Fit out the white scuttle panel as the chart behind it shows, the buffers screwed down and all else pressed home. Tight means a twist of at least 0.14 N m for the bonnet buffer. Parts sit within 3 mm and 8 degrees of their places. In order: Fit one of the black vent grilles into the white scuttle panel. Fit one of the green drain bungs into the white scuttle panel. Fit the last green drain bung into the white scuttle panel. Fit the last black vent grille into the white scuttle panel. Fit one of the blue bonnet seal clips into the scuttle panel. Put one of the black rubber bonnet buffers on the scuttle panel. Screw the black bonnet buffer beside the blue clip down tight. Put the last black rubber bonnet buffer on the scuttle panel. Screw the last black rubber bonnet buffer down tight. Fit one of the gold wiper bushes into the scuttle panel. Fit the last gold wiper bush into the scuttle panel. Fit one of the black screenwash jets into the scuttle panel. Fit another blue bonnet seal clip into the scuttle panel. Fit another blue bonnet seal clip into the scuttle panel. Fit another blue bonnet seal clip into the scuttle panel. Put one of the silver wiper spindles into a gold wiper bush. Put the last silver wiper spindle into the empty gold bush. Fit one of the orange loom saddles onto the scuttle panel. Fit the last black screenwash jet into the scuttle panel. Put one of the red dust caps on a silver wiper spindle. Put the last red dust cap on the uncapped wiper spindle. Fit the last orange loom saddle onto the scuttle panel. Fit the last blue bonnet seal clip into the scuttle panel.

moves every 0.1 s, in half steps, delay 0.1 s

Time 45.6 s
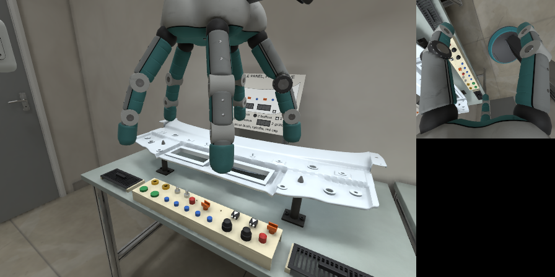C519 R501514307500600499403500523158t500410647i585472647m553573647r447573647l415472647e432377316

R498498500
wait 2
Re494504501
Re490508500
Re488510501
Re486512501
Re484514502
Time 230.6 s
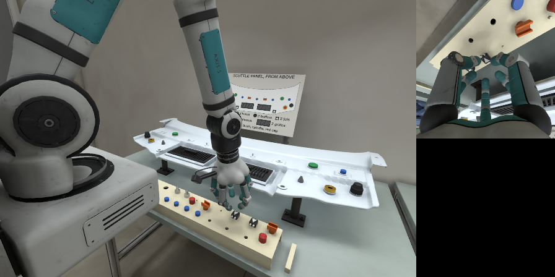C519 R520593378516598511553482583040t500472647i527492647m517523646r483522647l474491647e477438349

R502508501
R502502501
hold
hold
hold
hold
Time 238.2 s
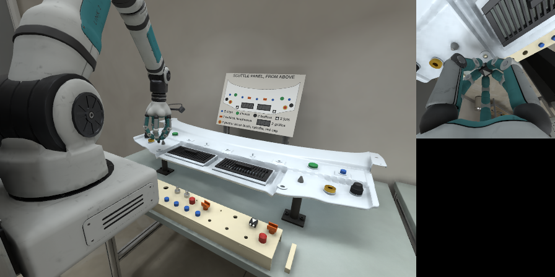C519 R447567454493600494445491417027t500477646i517494646m513516645r488517646l485494647e445443376

hold
hold
R501508498501502498500
R501520496505504495500
R501528496505504495500t501513493r506487494l519504489
R501528496505504497500
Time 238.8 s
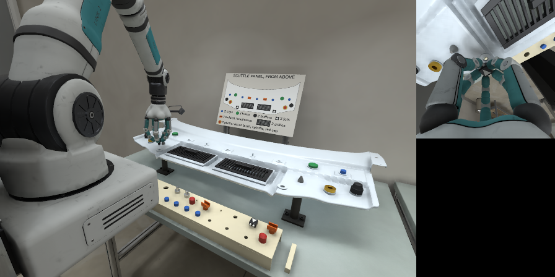C519 R448571454496600497443495418027t500477646i517494646m513516645r488517646l485494647e445444377

R501524496
R501516496
R500514498
R500516498
R501520498
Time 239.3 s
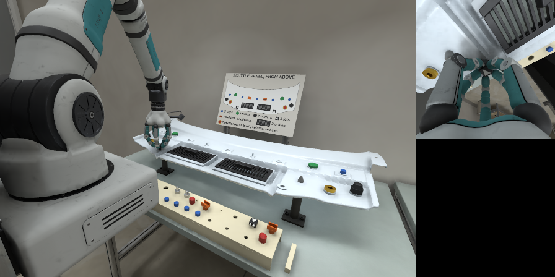C519 R447577454496600498443496418027t500477646i517494646m513516645r488517646l484494647e445446380

R501524498
R501520498
R501524498t501513493i484505491m493485492r505487493l519503489
Rt500511495i483506490m490487492r510486491l518506489
hold
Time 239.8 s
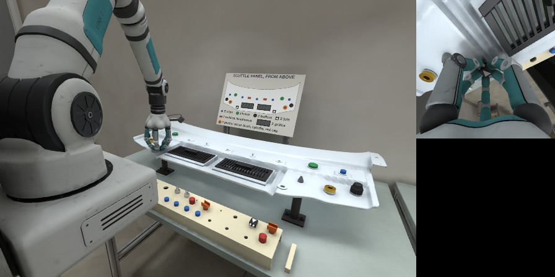C519 R447579454496600499443497418026t500477645i517495646m512516645r488517646l485495646e445447381

R503512497
R503504495
R503498495
R503492495
hold
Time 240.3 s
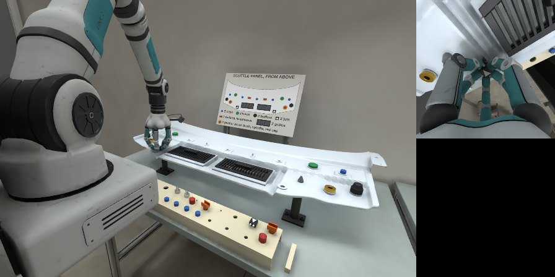C519 R447579454496600498443496418027t500477646i517495646m511517646r489517646l485495646e445447380

hold
R501496496
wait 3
Rt500510495i485505491m492488492r508488492l516505491
Rt500504498i494502497m497495497r504495497l507502497
Rt500499500i501500500m501500500r500500501l499500500
Rr500501500
Rm500501500
Rt500500499i500500499m500501499r500501499l500500499
Rt500498499i502499499m501502499r499502499l499499499
Rt500494500i507498500m504504500r496505500l494498499
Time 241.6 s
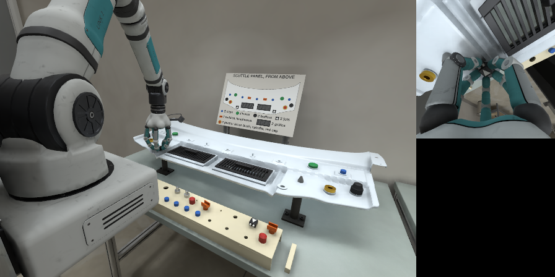C519 R448579454496600498443496418031t500474646i519494646m512519645r487519646l482494647e445447380

Rt500493501i509497501m505504501l489496500
Rt500496501r496503501
Rt500500501m502502501l494498501
R500488498t500502500
R501474498t500501500i498500500m500500501r500499500l501500500
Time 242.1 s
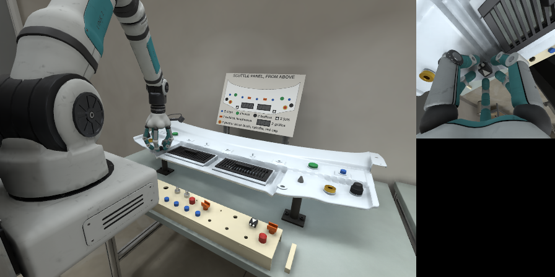C519 R447578454496600498443496418042t500470647i528491647m517523646r483523647l472491647e445446380

R502458493500502498500t500503500i495501500m498497500r503496500l504501500
R504450484500506498500t500505500m497496500l505501500
R510460467501512498500i495502500m497495500r503496500l505502500
R518482446501520498500t500505500i496501500m497496500r503497500l505502500
R524500424501528498500t500501500i498501499m499498499r501499499l502501499
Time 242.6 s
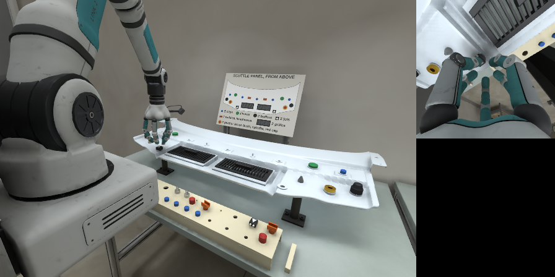C519 R450569447498600499435498424032t500475647i522493647m514519647r486519647l477493647e445440370

R529512410501534498500t500505498i492503497m496494497r505494497l507502497
R528524406500536498500t500502500i499500500m500499500r501499500l501500500
R529534408500536498500t500503499i496501498m497497498r502497498l504501498
R530542412500536498500t500506497i491503495m494492495r505492495l509503495
R530548414500536498500t500499501i502500501m501501501r499501501l499500501
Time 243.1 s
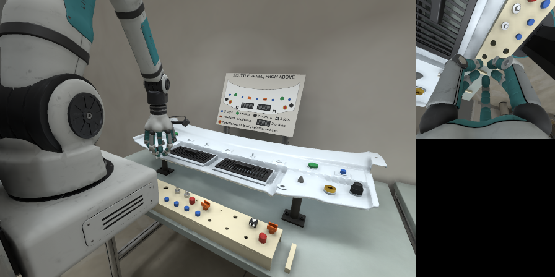C519 R457577423499600500413499450020t500480645i515495644m510514644r490514644l483495644e447434360

R529550419500536498500t500502499i498501499m499498499r501498499l502501499
R526548423500534498500t500497503i507498504m504506504r496506504l494498504
R522542433500530500500t500498501i505498502m503504502
R519534444500524500500
R513524462500516500500r499501501
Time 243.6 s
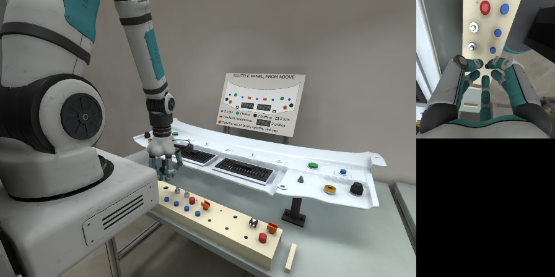C519 R464589404500600500402500478026t500478646i520494646m512517646r488517647l480494647e452435361

R508518475500510500500
R504514484500506498500
R501510489500504498500
R499508494
R498508499
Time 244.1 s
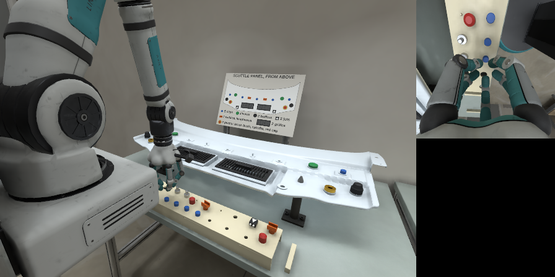C519 R465593400500600500401500484027t500478646i521493647m513517646r487517647l480494647e453437363

R498506500
hold
hold
R501506498
R501514498
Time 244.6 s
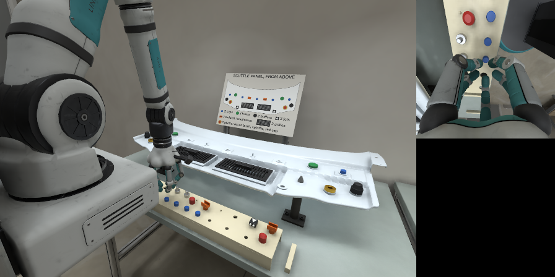C519 R464595401500600500401500484027t500478646i521493647m513517646r487517647l480494647e453438365

R501528498
R501538498
R501536498
R502530500
R501520498
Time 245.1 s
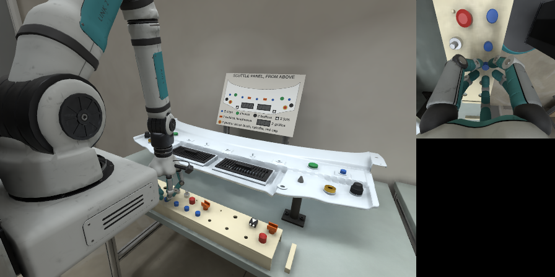C519 R465604401500600500401500484027t500478646i521493647m513517646r487517647l480494647e456443374

R501512496
hold
R500500498
Rt500501500i498501500m499499500r501498500l502501500
Rt500505500i495502500m497496500r503496500l505502500
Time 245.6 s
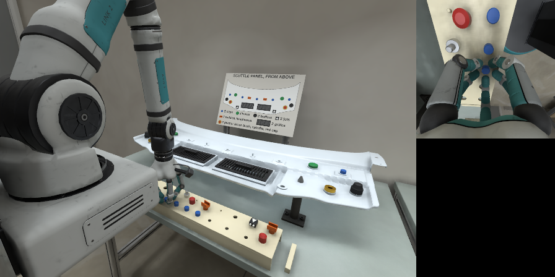C519 R465606401500600500401500484027t500478646i520493647m513517646r487517647l480494647e457445376

Rr503496500
Rt500505500i495502500m497496500r504495500l506502500
Rt500505500i495502500m497496500r504495500l506502500
Rt500505500i495501500m497496500r504495499l506502499
Rt500503500i499500499r501499499l502500499
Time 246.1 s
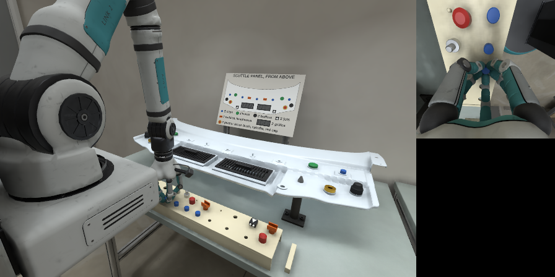C519 R465606401500600500401500484014t500485647i515496648m509513647r491512648l486496648e457445376

Rt500503497i493502495m496495496r505494495l507502495
Rt500507495i487504492m493490492r508489492l513504492
Rt500510493i483505490m490487490r510486490l517505490
Ri484505491m491488491l516505491
hold
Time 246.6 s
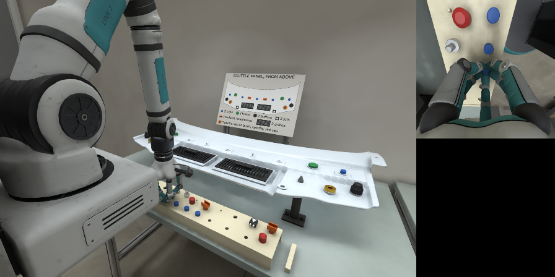C519 R465606401500600500401500484011t500486646i514496646m508511646r492511646l488496647e457445376

hold
R501486498
R501470498
R500450500
R496436507
R486434528
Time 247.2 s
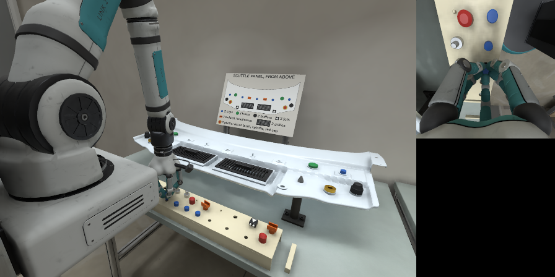C519 R464598401500600500401500484011t500486646i514496646m508511646r492511646l488496647e453438366

R477438549
R471438565499500502500
R467434574
R464434577
R464436579
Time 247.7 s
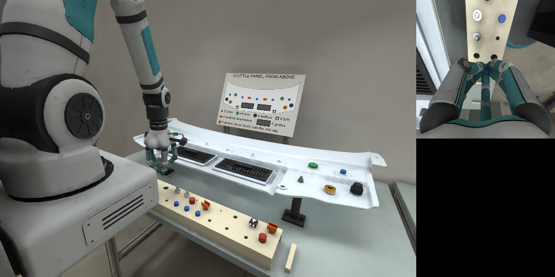C519 R457580418500600500401500484011t500486646i514496646m508511646r492511646l488496647e446434359

R467442582
R470450588
R474460595
R478468600
R482480601502500500500
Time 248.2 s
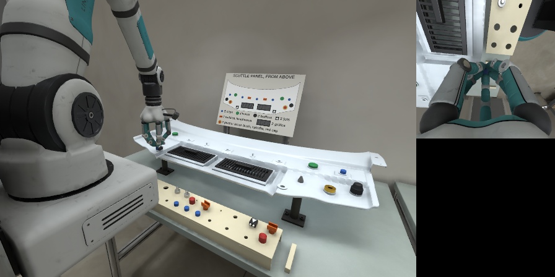C519 R448567443500600499401500484011t500486646i514496646m508511646r492511646l488496647e444438368

R484488603
R487492604
R487494604
R487494604t500509495i484504490m492488491l515506490
R487494604
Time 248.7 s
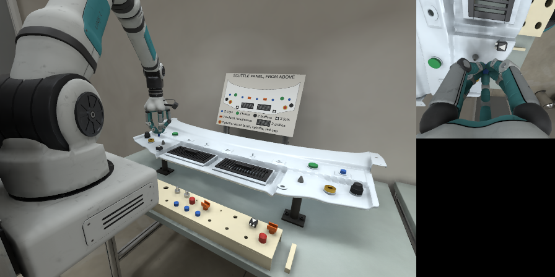C519 R444564472500600499401500484011t500486646i514496646m508511646r492510646l488496647e442452386

R486494602
R488494600
R489494589
R490496577
R492496558
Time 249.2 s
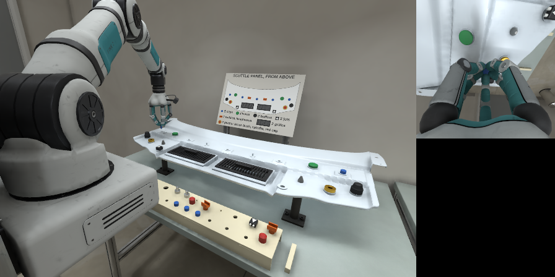C519 R441563500500600499401500484011t500486646i514496646m508511646r492511646l487496647e441474403

R494498541i484504491m492488492r509488492
R496498524
R497498513
R499500511
R498504507
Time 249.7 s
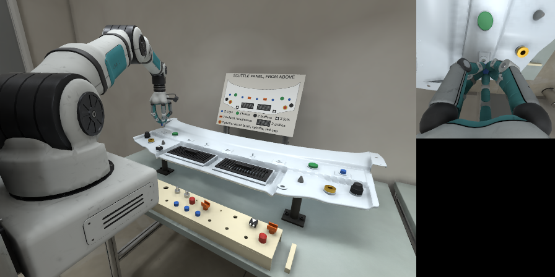C519 R439563509500600500401500484011t500486646i514496646m509511646r492511647l488496647e440485408

R497504505
R496506501
hold
hold
hold
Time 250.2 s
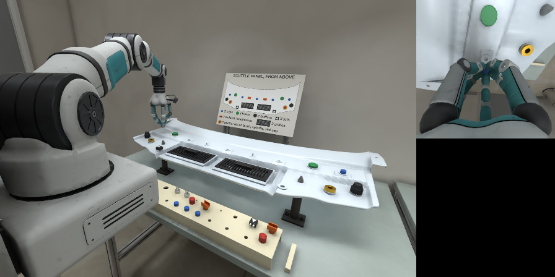C519 R438565511500600500401500484011t500486646i514496646m509511646r492511647l488496646e440488409

hold
R501508496501500498500
R501520496
R501524496501500498500
R501522496
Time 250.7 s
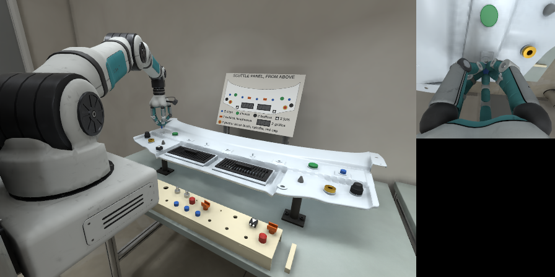C519 R439569511502600501401502484011t500486646i514496646m509511646r492511647l488496646e440488409

R501518496
R501512496
R501510496
R501510496
hold
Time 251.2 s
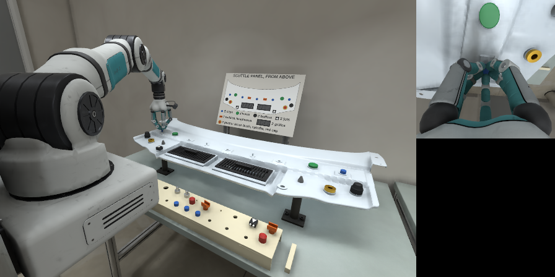C519 R439574510502600501401502484011t500486646i514496646m509511646r492511647l488496646e439489410

hold
Ri484504490r508487492l515505491
hold
hold
hold
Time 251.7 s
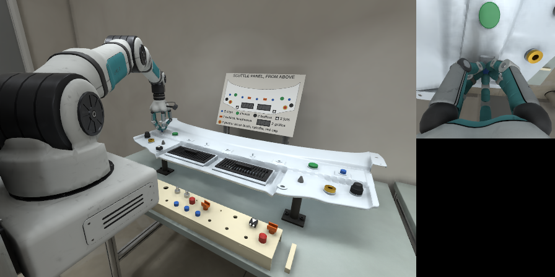C519 R439574510502600501401502484011t500486646i514496646m508511646r492510647l487496647e439489410

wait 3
R501506496t500517490i473508481m486479483r515478482l526508481
R501514496t500528479i462512464m478469466r523468465l538512464
R501520496t500531475i458513457m476466460r525465458l542514457
R503520495m476466460l542514456
R503528495r525465458
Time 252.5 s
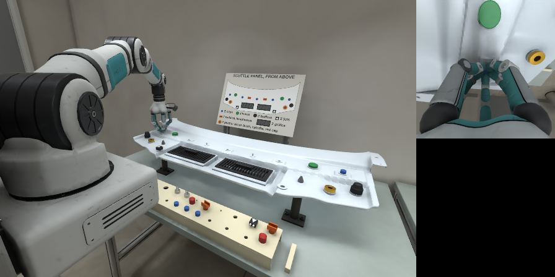C519 R439575510502600501401502484008t500488645i512497645m507510645r492510646l488496646e439490410

R501534496i460512459m476467460r526465456
Ri460512460
hold
R503526495
R503520495
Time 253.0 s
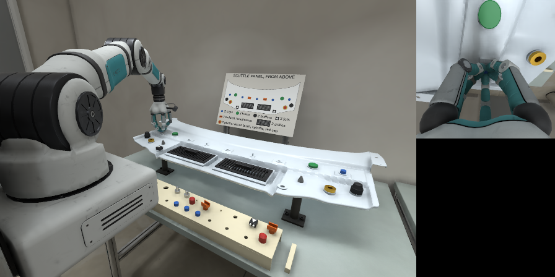C519 R439576510502600502401503484008t500488644i512497645m507510645r492510646l488496646e439491410

R503510495
R503502495
R503498495
R505500495t500524480i462512462m478469464r523468461l538513460
R505498495t500525480i461512461m478469463r524468460l539513459
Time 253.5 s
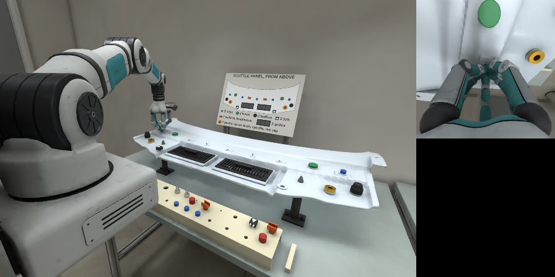C519 R438575510502600501401502484003t500492642i511497645m506509644r494508645l490497645e439490410

hold
Rt500525479i461512460m477468462r524468459
hold
R501496496
hold
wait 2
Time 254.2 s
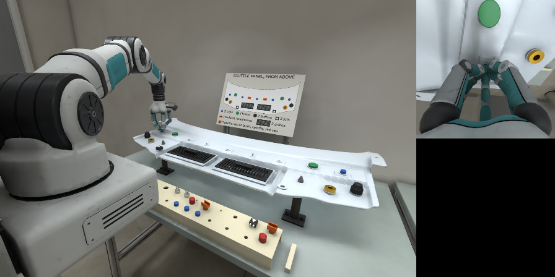C519 R438575510502600501401502484003t500491643i511497645m506509644r494508645l490497645e439490410

R501496496
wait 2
Rm478468462r525468459l538513459
Rm478468461
Rt500521482i466511467m481472468r523471466l534512466
Rt500507493i482506485m491485486r513485485l517507485
Rt500492501i503499499m504503499r500503499l495500499
Rt500487504i510497502m509509503r496510502l488498502
Rt500487505i512497503r495510503l488498503
Ri508498503r496507502
R501492496t500498501i503499501m502503501r497503501l497499501
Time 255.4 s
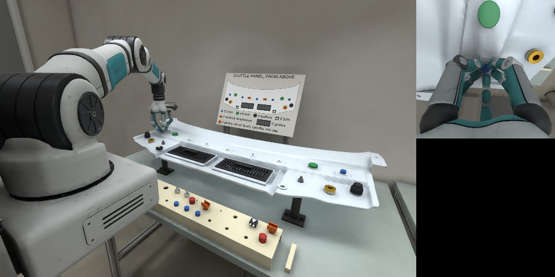C519 R438575510502600501401502484025t500478646i521494646m514516646r490516646l479495647e439490410

R503482495m500501500l499499500
R505470486
R506462474r499500500l500499500
R509466454m499500500
R515484435r499500500
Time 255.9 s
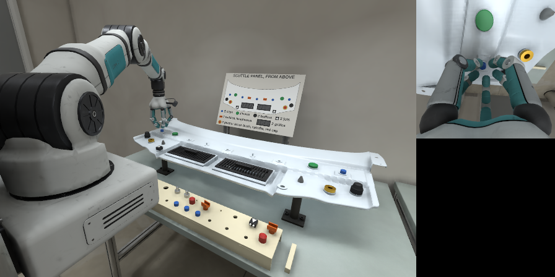C519 R440568505502600501401502484027t500478647i521494647m514517646r489517647l479494647e440478405

R519496417r499500500l501500500
R521500402498500500500
R521500394
R523500393
R523500393499500502500
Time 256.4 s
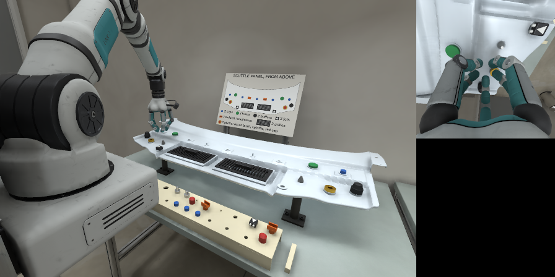C519 R445568479502600501401502484027t500478647i521494647m513517646r488517647l479494647e442455390

R523502393
R523502393
R521500394
R523502393
R525506393
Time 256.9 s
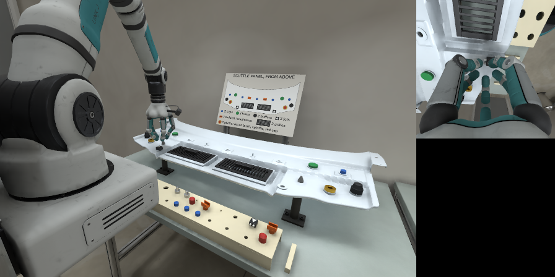C519 R451569451501600501401501484027t500478647i521494647m513517646r488517647l479494647e445441372

R528510396
R530516398498500500500
R535524401
R538532406
R541538409
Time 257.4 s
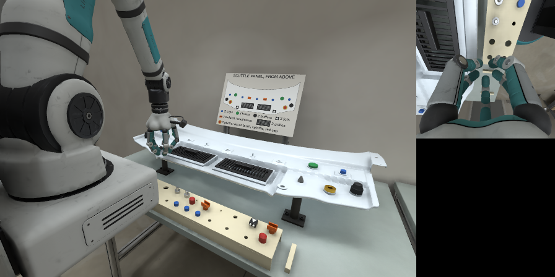C519 R460575423500600500401500484027t500478647i521494647m513517646r488517647l479494647e448434359

R542544411
R543546415500500500500
R542544421
R538538431
R531532443
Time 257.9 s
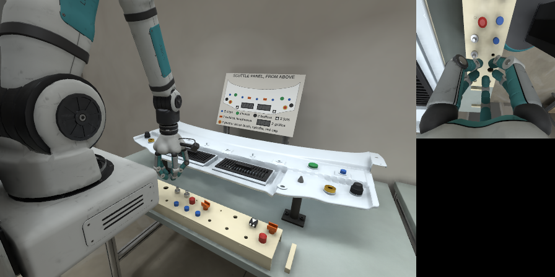C519 R471587402499600500401500484027t500478647i521494647m513517646r488517647l479494647e454434357

R522526455
R515518469
R510512481
R505510488
R500510494
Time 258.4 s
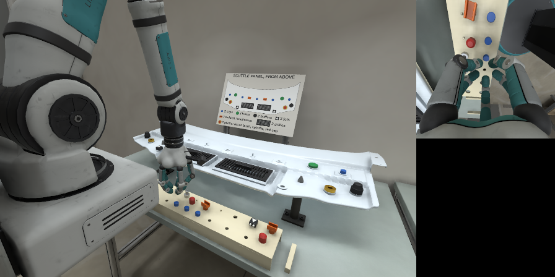C519 R474592394500600500401500484027t500478647i521494647m513517646r488517647l479494647e458436359

R498510499
R498506499
hold
hold
hold
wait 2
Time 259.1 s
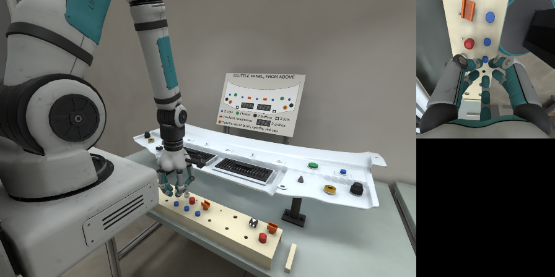C519 R474594394500600500401500484027t500478647i521494647m513517646r488517647l479494647e458436361

R500500500
hold
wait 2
R501508498
R501516498
R500528498
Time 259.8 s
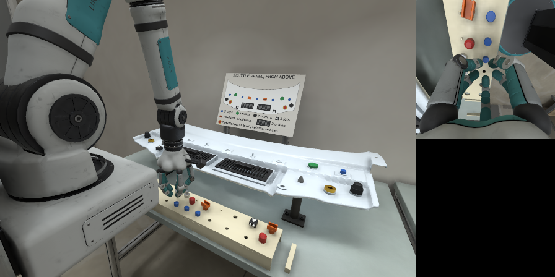C519 R474596394500600500401500484027t500478647i521494647m513517646r488517647l479494647e459438363

R500538500
R502538500
R501530498
R499520496
R499512496
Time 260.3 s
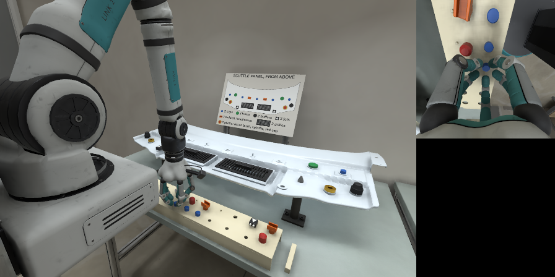C519 R474605395500600500401500484027t500478647i521494647m513517646r488517647l479494647e463444372

hold
R501500498
Rt500502500i498500500m499499500r501498500l502500500
Rt500505500i495501500m497496500r503496500l505501500
Rt500505500i495501500r503496500
Rt500505500i495501500m497496500r503496500l505502500
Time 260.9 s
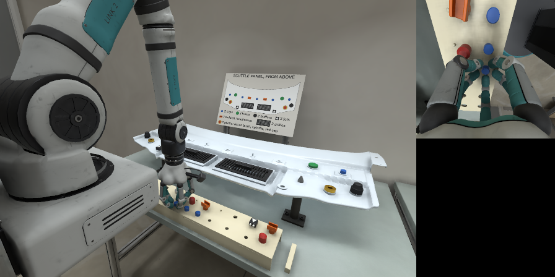C519 R474606394500600500401500484022t500481647i518494647m512515647r489515647l482494647e464444373

Rt500505500i495502500m497496500r503495500l505502500
Rt500505500i495502500m497496500r503495500l505502500
Rt500501500m496496500r501499500l506502500
Rt500504498i495502497m497496497r504495497l505501497
Rt500508495i489503493m493491493r507490493l510503493
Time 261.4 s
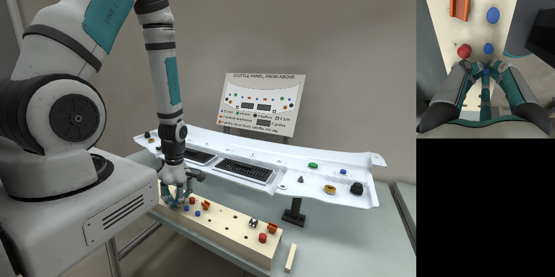C519 R474606395500600500401500484014t500485648i515495648m509512648r491512648l486496648e464444372

Rt500512493i484505489m490487489r510486489l515505489
hold
Rm491488491
Ri485504491
hold
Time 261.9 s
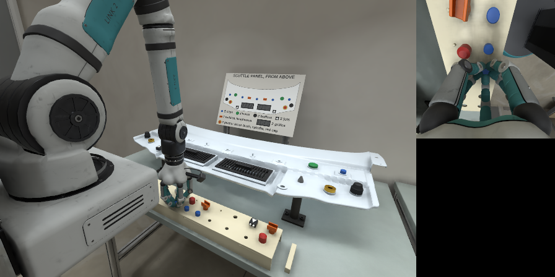C519 R474606395500600500401500484011t500486647i513496646m508511646r492511647l487496646e464444373

hold
R500486498
R500472498
R500452500
R500434506
R498426525
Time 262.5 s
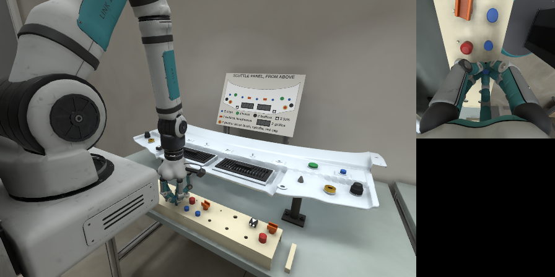C519 R474598395500600500401500484011t500486647i513496646m508511646r492511647l487496646e459438363

R495426547
R495424561
R495422569
R496428575
R499434579
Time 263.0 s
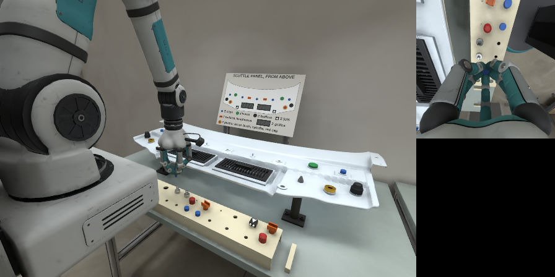C519 R472577410500600500401500484011t500486647i513496646m508511646r492511647l487496646e451432354

R503446586
R505456594
R508470599
R511480600
R513488602
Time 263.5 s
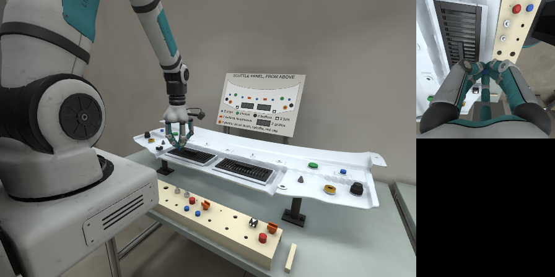C519 R474565436500600500401500484011t500486647i513496646m508511646r492511647l487496646e452437364

R515492601
R514494599
R513494596
R512494583
R509496570m492488492r509487491
